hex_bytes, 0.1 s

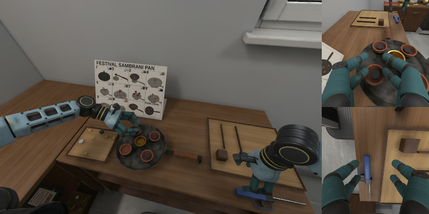R 300 479 142, 0 100 0, 17 0 99, 66, tips 19 -41 132, 19 41 131, -19 41 131, -19 -41 131. L -114 471 340, 86 50 -11, -12 0 -99, 28, tips 19 22 131, 19 -22 132, -19 -23 131, -19 23 131. Base. Head 12 45. Camera 584, 0 71 71, 100 0 0

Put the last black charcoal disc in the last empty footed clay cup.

800800800800800800693800800800800800800800800800800800800800800800800800800BEC800800800800800800800800800800800800800800800800800
